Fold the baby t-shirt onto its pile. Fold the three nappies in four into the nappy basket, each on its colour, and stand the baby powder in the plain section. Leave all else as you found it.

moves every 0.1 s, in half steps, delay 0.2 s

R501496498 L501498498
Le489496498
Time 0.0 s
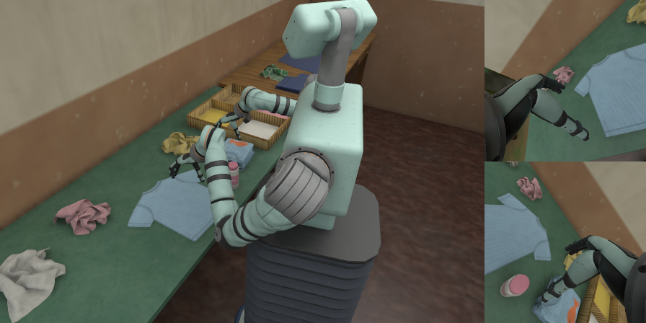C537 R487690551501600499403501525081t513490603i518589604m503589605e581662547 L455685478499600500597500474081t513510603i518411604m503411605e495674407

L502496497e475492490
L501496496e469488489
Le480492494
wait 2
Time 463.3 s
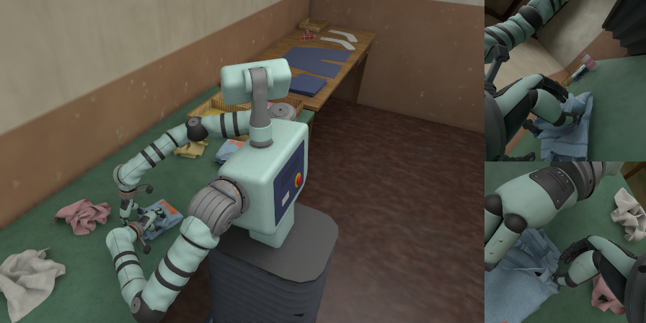C537 R403739482522589540451546426030t513518605i518560605m504561606e461663518 L427738477530579554471562427030t513482604i518440606m503439605e443711376

R491486482491498506500 L494484481484500509500
R490482486487498508500 L494482481480500511500
R493478495484500509500 L497478486478500514500
R501476503484500509500 L501476491477500513500
R504470508483500510500 L502472494478500511500
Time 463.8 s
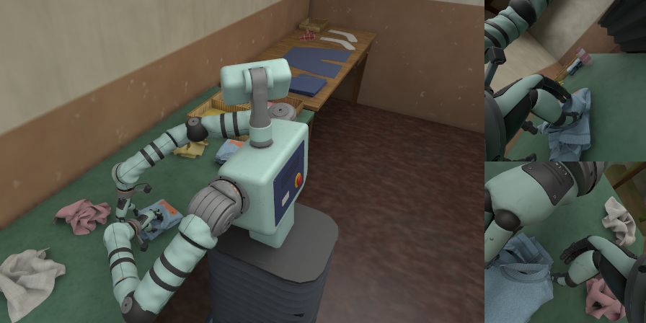C537 R400737478518593533450537422030t513518605i518561605m504561606e461663518 L425736472522587543467549419030t513482604i518440606m503439605e439705372

R504468508483500510500 L502468497478500511500
R506464509483500508500 L503464499478500511500
R508462513484500506500 L503464499479500513500
R508468513487500505500 L504468501483500510500
R506476509492500504500 L504476501488500507500
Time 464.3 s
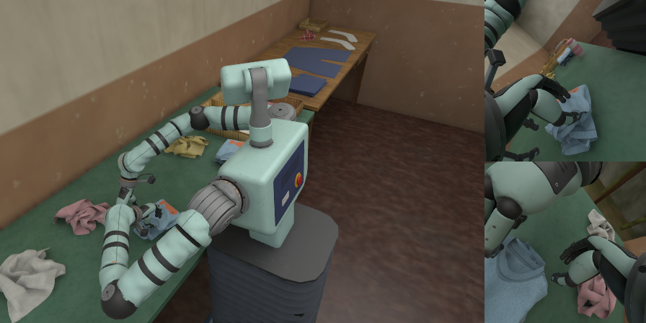C537 R400729479510598518448521417030t513518605i518561605m504561606e463659531 L425729470512596524463526411030t513482604i518440606m503439605e430693370

R504486505496500502500 L503486499493500503500
R503494502
hold
hold
hold
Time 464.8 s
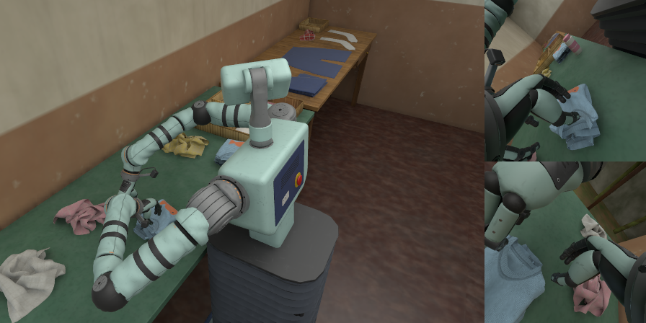C537 R401725481507599513447515416030t513518605i518561605m504561606e464657538 L425725470507598516462518409030t513482604i518440606m503439605e425687371

hold
L503496502
L505496503
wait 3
R509504504496500502500t500495500i500505500m500504500 L501502503496502502500t500505500i500495500m500495500
R516510509493500503500m500505500 L500510507492502504500
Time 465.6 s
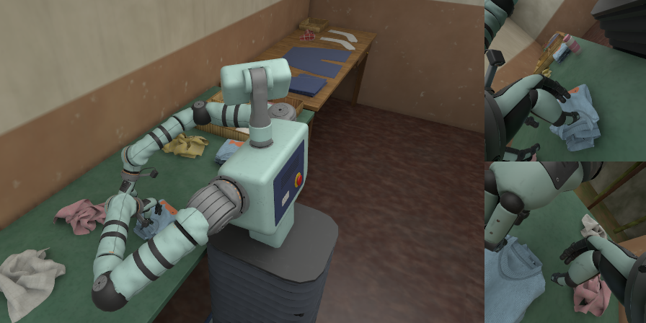C537 R401725481507599513447515416030t513518605i518561605m504561606e464657538 L425725470508598516462518409030t513482604i518440606m503439605e425687371

R521518515491498506500t500495500 L500518510488500507500i500495500
R525524517488498507500 L499522509485500507500
R524528514487498505500 L502526508485500507500
R518528510488496507500 L503528507485500507500
R511530505492498504500 L503530502491500506500
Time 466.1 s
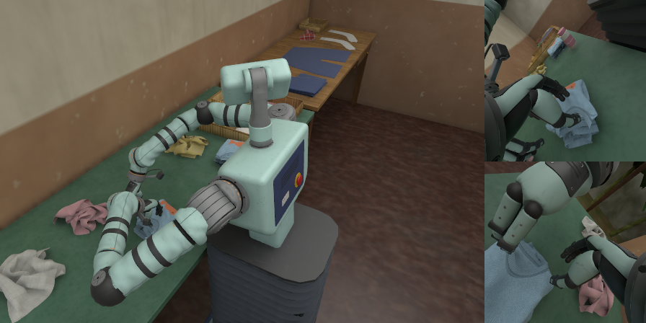C537 R404730483504600506447507415039t513513605i518565605m504565606e467661545 L424730471504600508461509408040t513487604i518434606m503435605e423687376

R506532502 L503532499495500504500
R503534499 L504532498
R503534499499498502500 L503532499
R504526501 L503526499
R504516501500500500500 L503516499
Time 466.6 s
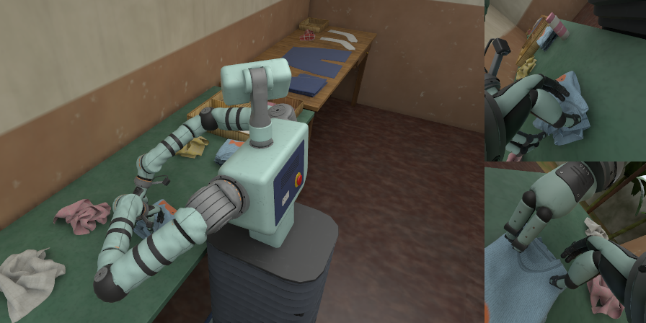C537 R406739484501600500448501414040t513513605i518565605m504566606e471670547 L424739472500600500461500408040t513487604i518434606m503434605e423691379

L502506501
R503500499
hold
hold
hold
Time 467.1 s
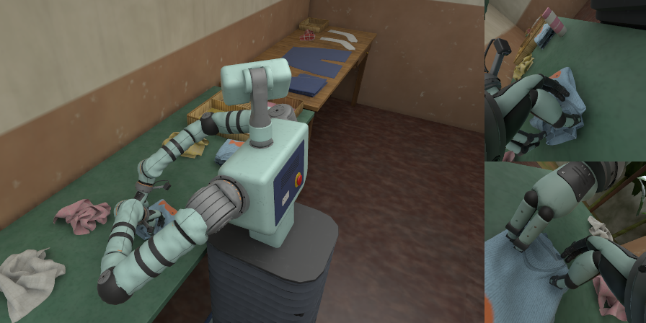C537 R406744484501600500449500414040t513513605i518565605m504566606e471674546 L424744472500600500461500408040t513487604i518434606m503434605e424693379

hold
hold
L503498499
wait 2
Rt500499500
L502498501
R503500499 L502500501
R503502499 L503502499
R503504502 L503504499
R503502502
R503502499 L502502501
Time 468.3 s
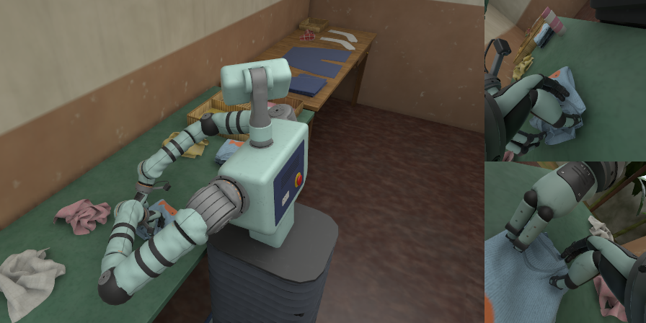C537 R406745484501600500449500414040t513512604i518565605m504566606e471674546 L424744471500600500461500408040t513487604i518434606m503434605e424693379

R503502499 L502502501
R503502502 L503502499
L503502499
R503500499 L502504501
R503500499 Lm500499500
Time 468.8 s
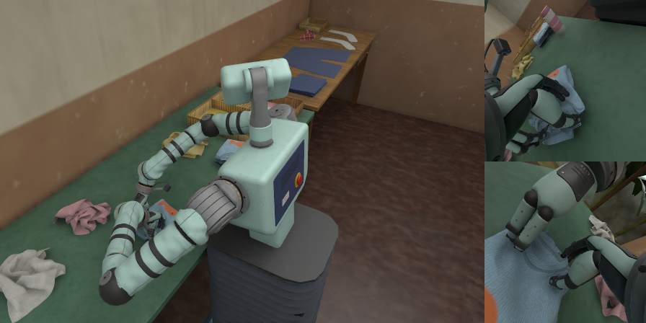C537 R406746484501600500449500414040t513512604i518565605m504566606e471675545 L424746471500600500461500408040t513487604i518434606m503435605e425694379

L502502501
R503500502t501500500
R502502501
Li500500499
hold
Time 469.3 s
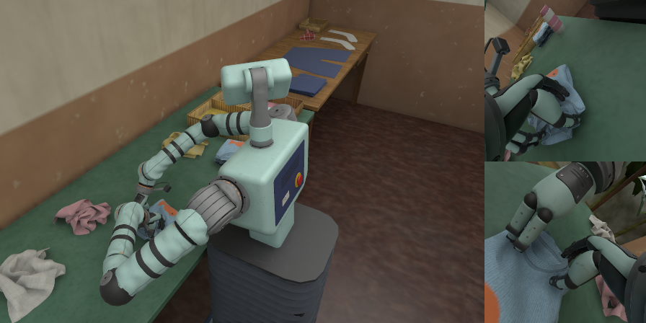C537 R406746484501600500449501414040t513513604i518565605m504566606e471675545 L424747472500600500461500408040t513487604i518434606m504435605e425695380

hold
Rt500505500i500495500m500494499 L503500499t500495500i500504500m500504500
R504500501
Ri500495500 L502500501m500504500
R503502499t500505500i500495500m500495500 L502502501t500496500i500504500m500504500
Ri500495500m500496500 Lt500496500i500504500m500504500
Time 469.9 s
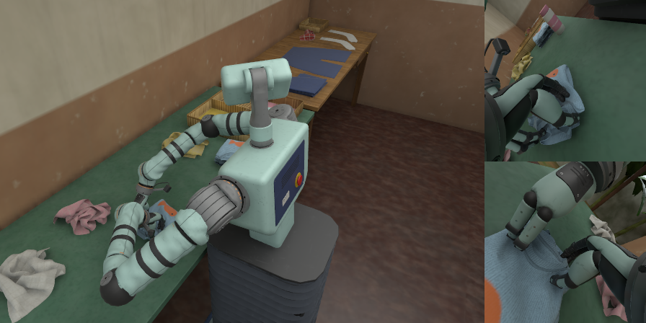C537 R407747484501600500449501414034t513515604i518561605m504561605e471676545 L424747472500600501461500408034t513484604i518437605m504437605e425695380

Ri500494500m500496500 Lm500504500
Rt500505500i500494500m500495500 L501502498t500496500i500504500m500504500
Rt500505500i500494500 Lt500496500
Rt500506500i500494500m500495500 Li500504500m500504500
R501502498t500506500i500494500m500495500 L501502498t500496500i500504500m500503501
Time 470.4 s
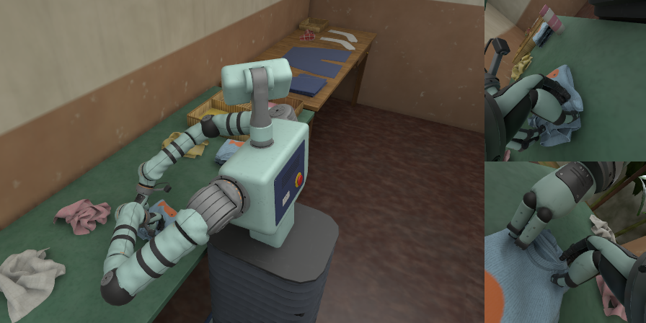C537 R407747484501600500449501414025t513517605i518554606m504555605e471676545 L424747472500600501461501408025t513479604i518442605m503441604e425695380

Rt500507500i500494500m500495500 Lt500496500m500503501
Rt500507500i500493500m500495500 Lt500496500i500504500m500504501
Rt500506499i500493499m500495500 L501504498t500496500i500504500m500505500
Rt500502499i500492498m500495500 Lt500495500i500504500m500505500
Ri500492498m500495500 Lt500495500i500504500m500499500
